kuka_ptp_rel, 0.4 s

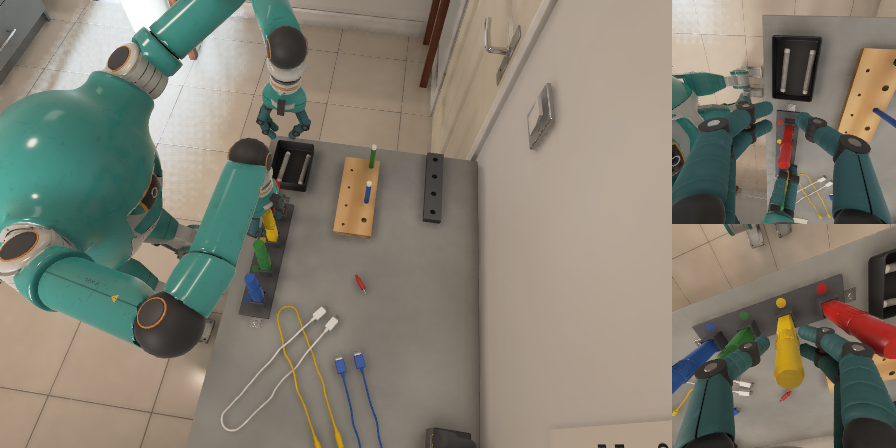R joints 133 50 -80 109 108 -88 13, 434 -19 117, 0 0 -100, 26 97 0, 31, tips 0 -25 146, 12 24 146, -12 24 147. L joints 142 75 -86 109 -57 97 66, 435 174 195, -13 0 -99, 99 0 -13, 25, tips 0 22 145, 12 -20 146, -12 -21 146. Torso joints 331. Base. Camera 639 -433 948, -6 46 -89, 99 15 2

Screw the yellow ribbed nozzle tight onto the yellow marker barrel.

R: PTP_REL {A1 -3.24, A2 -0.71, A3 4.15, A4 -0.37, A5 -1.87, A6 -3.08, A7 -47.33}
R: GRIP(31.1)
L: PTP_REL {A1 0.09, A2 0.02, A3 0.04, A4 -0.01, A5 0.05, A6 0.07, A7 0.02}
L: GRIP(24.4)
